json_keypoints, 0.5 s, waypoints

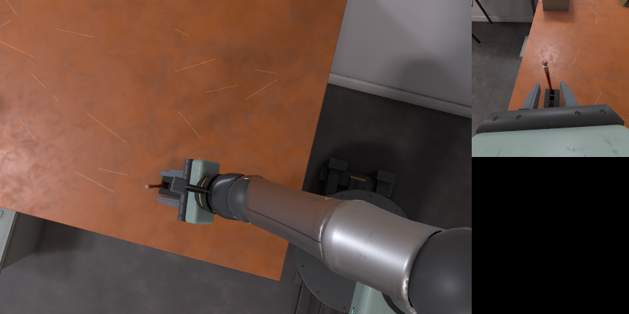R 574 -46 121, 73 8 -68, 15 -99 4, 40. Camera 428 -53 957, 4 -10 -99, -97 -26 -1
{"arm": {"points": [485.8, -55.9, 201.8, 569.2, -16.5, 119.5, 578.0, -76.0, 121.9]}}

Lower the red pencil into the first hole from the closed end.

{"arm": {"points": [431.1, -49.8, 279.7, 510.8, -24.5, 188.4, 516.5, -83.9, 196.9]}}
